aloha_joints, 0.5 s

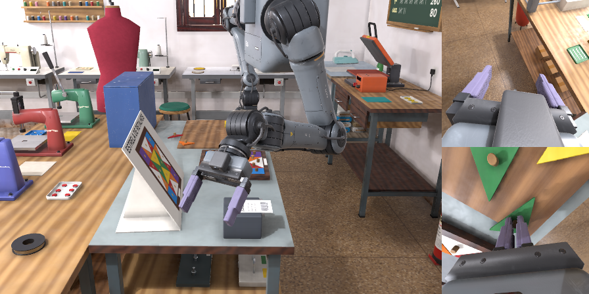R joints -6 91 -96 115 12 -23 -40, -18 -469 869, 0 0 -100, -81 -58 0, 11. L joints -24 -5 41 134 0 -64 16, 306 563 1096, 49 59 -64, 77 -64 0, 94. Torso joints 598. Base. Camera 388 1268 1489, -14 -93 -34, -99 16 0
[-0.415, -0.089, 0.720, 2.343, -0.005, -1.115, 0.275, 1.00, -0.098, 1.586, -1.674, 2.002, 0.217, -0.405, -0.707, 0.12, 0.598, 0.000, 0.000, 0.000]

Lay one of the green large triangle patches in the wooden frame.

[-0.414, -0.088, 0.720, 2.343, -0.006, -1.116, 0.276, 1.00, -0.102, 1.677, -1.671, 2.123, 0.220, -0.436, -0.661, 0.00, 0.598, 0.000, 0.000, 0.000]
